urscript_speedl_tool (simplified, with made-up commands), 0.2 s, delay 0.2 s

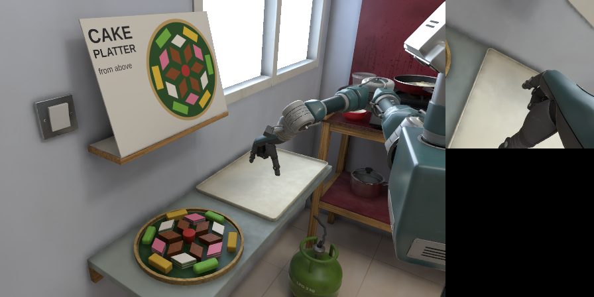R 137 515 984, 0 100 0, -65 0 76, 71, tips 15 -12 123, 15 104 124, 6 44 74, -10 40 66, -21 39 60. Base. Camera 666, 0 42 91, 100 -1 0

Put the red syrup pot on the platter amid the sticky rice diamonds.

speedl(in_tool([-0.006, 0.001, -0.002, 0.00, 0.00, 0.00]), a=5)
rq_move(66)
set_thumb([0.000, 0.000, 0.000])
set_index([0.000, 0.000, 0.000])
set_middle([0.000, 0.000, 0.000])
set_ring([0.000, 0.000, 0.000])
set_little([0.000, 0.000, 0.000])
set_base([0.000, 0.000, 0.00])
